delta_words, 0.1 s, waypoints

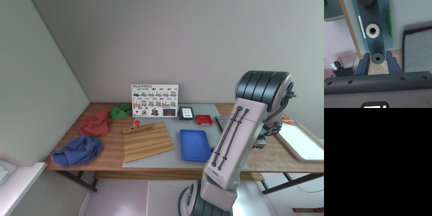R 509 617 335, 0 100 0, 10 0 99, 36. Base. Head 0 42. Camera 1554, 0 67 74, 100 0 0

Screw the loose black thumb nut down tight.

R right 0 ccw 39 B500500500 E501500
